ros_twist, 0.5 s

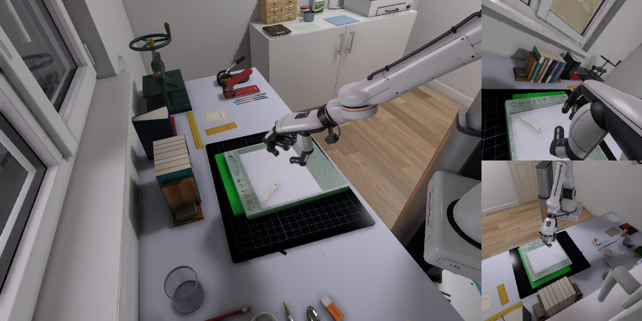R 74 -541 149, 6 -15 -99, -5 -99 15, 20, tips 24 37 155, 24 95 157, 9 61 105, -14 57 94, -30 55 85. Camera 659 -327 731, -61 -40 -68, -48 87 -8

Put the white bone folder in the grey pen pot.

twist: {linear: {x: 0.026, y: -0.021, z: -0.034}, angular: {x: 0.12, y: 0.06, z: -0.19}}
gripper: {position: 0.019}
thumb: {thumb_x: 0.000, thumb_y: 0.000, thumb_z: 0.000}
index: {index_x: 0.000, index_y: 0.000, index_z: 0.000}
middle: {middle_x: 0.000, middle_y: 0.000, middle_z: 0.000}
ring: {ring_x: 0.000, ring_y: 0.000, ring_z: 0.000}
little: {little_x: 0.000, little_y: 0.000, little_z: 0.000}
